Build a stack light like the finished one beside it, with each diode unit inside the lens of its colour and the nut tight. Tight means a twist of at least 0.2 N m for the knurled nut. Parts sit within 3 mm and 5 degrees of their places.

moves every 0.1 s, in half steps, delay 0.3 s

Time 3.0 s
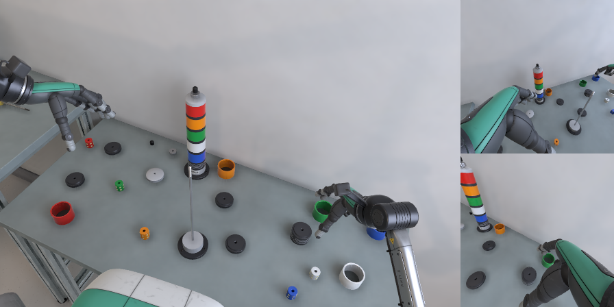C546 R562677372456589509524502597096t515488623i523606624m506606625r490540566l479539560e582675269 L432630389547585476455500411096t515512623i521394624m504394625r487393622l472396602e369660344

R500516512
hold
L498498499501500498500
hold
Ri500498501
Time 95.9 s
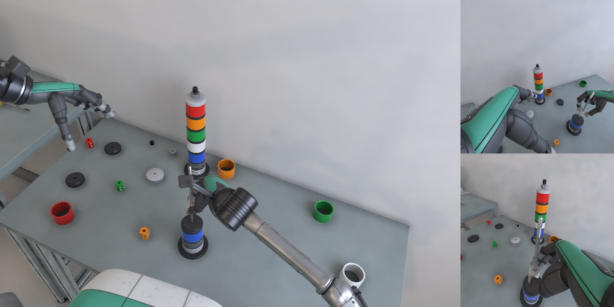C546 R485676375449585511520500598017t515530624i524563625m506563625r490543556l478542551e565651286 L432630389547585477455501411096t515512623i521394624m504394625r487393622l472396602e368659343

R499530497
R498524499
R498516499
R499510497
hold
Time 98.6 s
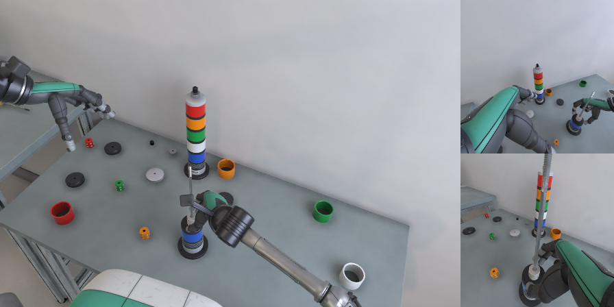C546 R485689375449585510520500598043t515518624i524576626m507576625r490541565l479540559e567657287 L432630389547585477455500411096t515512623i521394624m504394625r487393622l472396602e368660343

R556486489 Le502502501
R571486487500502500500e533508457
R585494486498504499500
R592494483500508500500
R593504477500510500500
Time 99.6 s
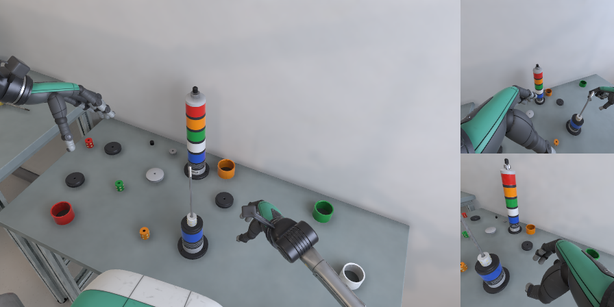C546 R519688367450585515529500596050t515515624i524579626m507579625r490540566l478540559e581662267 L432629389547585477455501411096t515512623i521394624m504394625r487393622l472396602e369660344

R592506478500514500500
R594508479499514502500
R593510481499512502500e507512453
R593512481498512499500
R592510478501514498500
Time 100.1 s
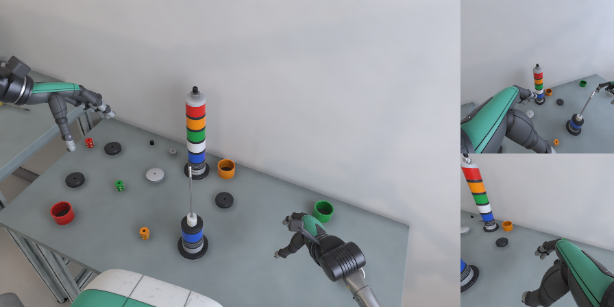C546 R541690362452585521539500592075t515502624i524592626m507592625r490540566l478540559e586668251 L432630389547585477455500411096t515512623i521394624m504394625r487393622l472396602e368660344

R594514479500514500500
R595512482500514500500
R593512481500514500500
R592510478500514500500
R580514480500512500500
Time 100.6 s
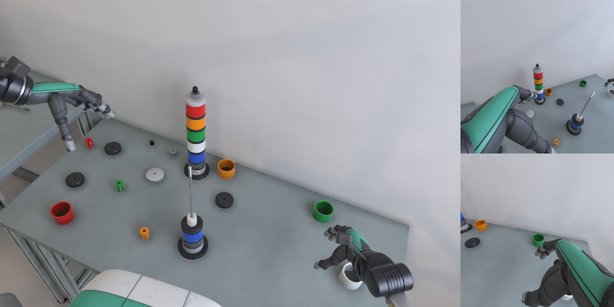C546 R568693356454585527551500586075t515502624i524592626m507592625r490540566l478540559e587672240 L432630389547585477455500411096t515512623i521394624m504394625r487393622l472396602e368659343

R559526487500508500500
R535538493
R515544498500502500500
R504540500
R500530500
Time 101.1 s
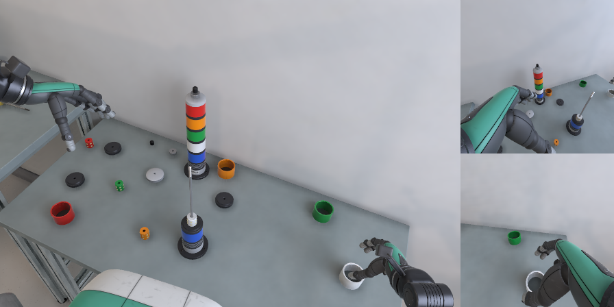C546 R588698352457584532559500581075t515502624i524592626m507592625r490540566l478540559e587675233 L432630389547585477455501411096t515512623i521394624m504394625r487393622l472396602e368659343

R498518499
hold
hold
hold
R500506500
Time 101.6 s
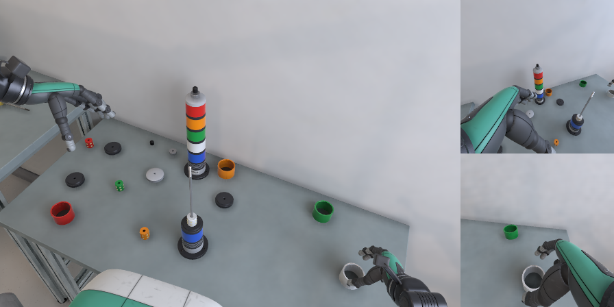C546 R589707352457584532560500580075t515502624i524592626m507592625r490540566l478540559e587678232 L432630389547585477455501411096t515512623i521394624m504394625r487393622l472396602e368659343

R502512501
R502522501
R500526500
R500526500
R500520500
R500514500
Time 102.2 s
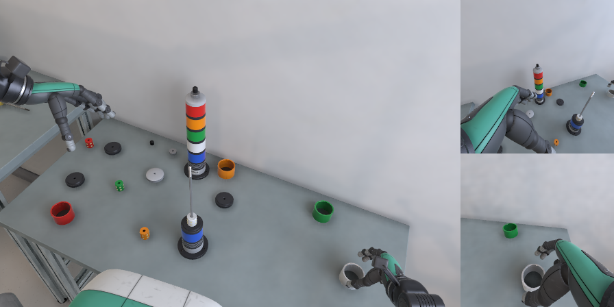C546 R589709352457584532560500580075t515502624i524592626m507592625r490540566l478540559e587678232 L432630389547585477455501411096t515512623i521394624m504394625r487393622l472396602e368659343

R498510499
hold
R501502498
hold
hold
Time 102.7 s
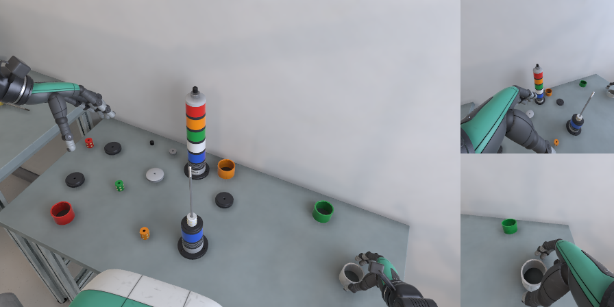C546 R589714352457584532560500580075t515502624i524592626m507592625r490540566l478540559e587679232 L432630389547585477455500411096t515512623i521394624m504394625r487393622l472396602e368659343

Rt500505500i500498500m500497500
Rt500507500i500496500m500495500
Ri500496500m500495500
Rt500506500i500496500m500495500
Rt500505500i500496500m500495500
Rt500505500i500496500m500495500
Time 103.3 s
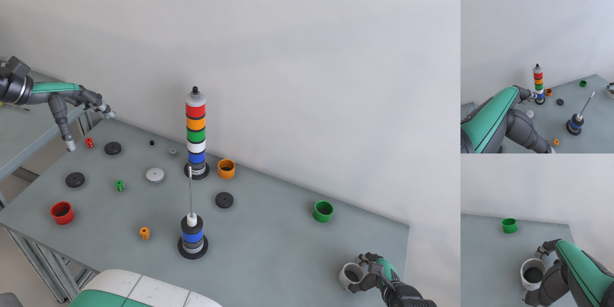C546 R589715352457584532560500580069t515505624i524590626m507589625r490540566l478540559e587679232 L432630389547585477455501411096t515512623i521394624m504394625r487393622l472396602e368659343

Rt500504500i500496500m500495500
Rt500504500i500495500m500495500
Rt500504500i500495500m500495500
Rt500499500i500495500m500501500
Rt500501500i500499500m500499500
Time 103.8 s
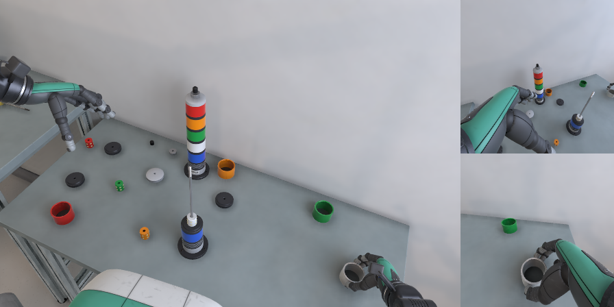C546 R589715352457584532560500580055t515513624i524584626m507582625r490540566l478540559e587679232 L432630389547585477455501411096t515512623i521394624m504394625r487393622l472396602e368659343

Rt500507500i499499500m500497500r500500499l501500499
Rt501512499i499497499m500495499r500500497l501500497
Rt501513499i499495500m500495499
Ri500494499m500493498r500500497
R500496500r500500497l500500498
R498484499l500500498
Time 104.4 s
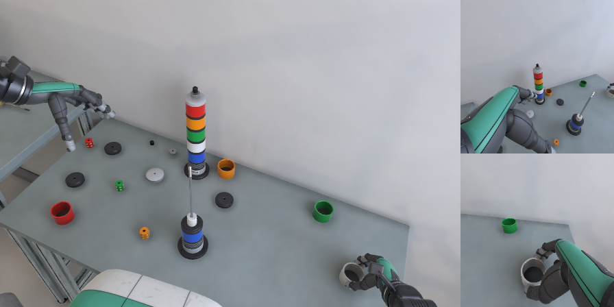C546 R589715352457584532560500580051t515514624i523580625m507580625r490540564l479540557e587679232 L432630389547585477455501411096t515512623i521394624m504394625r487393622l472396602e368659343

R497468501r500500497l500501498
R498450499
R497438498t500512498r500501497l500501498
R487428502e499478509
R475424506500496500500 Le503504502
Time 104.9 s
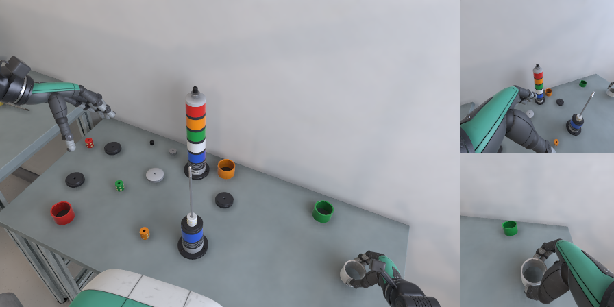C546 R589711352457584532560500580050t515514625i524580625m507579625r490540560l479540554e587679232 L432630389547585477455500411096t515512623i521394624m504394625r487393622l472396602e368659343

R459428510500494500500r500501498l500501498e501476522
R446444512498490499500 Le506506506
R434430517501490498500e496466526
R429442513497490501500m499494499r499501499 Le502504504
R428434515502488501500e495468532
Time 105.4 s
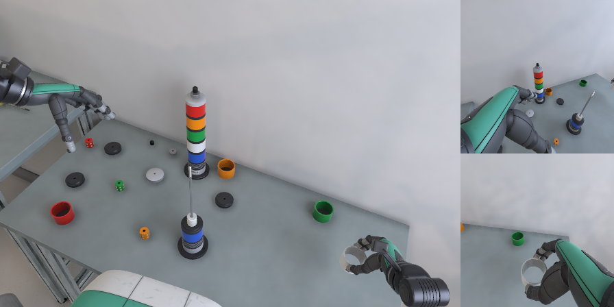C546 R583693353456585530557501582050t515514624i524580625m507579625r490542557l478542552e587675235 L432630389547585476455500411096t515512623i521394624m504394625r487393622l472396602e368660343

R432448515500488500500 Le504506505
R431436517502490501500e491464534
R432446513499490502500 Le504506505
R427430512502490501500e486458536
R428442511498490499500
